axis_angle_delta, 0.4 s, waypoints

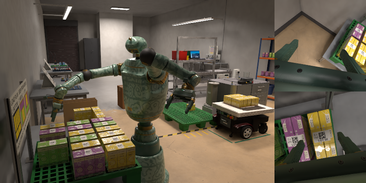R 680 -212 329, 33 -6 -94, -19 -98 0, 87. L 220 559 514, 74 16 -66, 21 -98 0, 110. Base. Camera 983 1284 838, -56 -80 -22, -82 57 0

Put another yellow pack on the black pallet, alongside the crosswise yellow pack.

right position: 0.3 -0.5 -6.9; rotation: -0.02 -0.76 -0.64 1.5; gripper: 8.6
left position: 0.0 0.0 0.0
base: 0.0 0.0 0.0
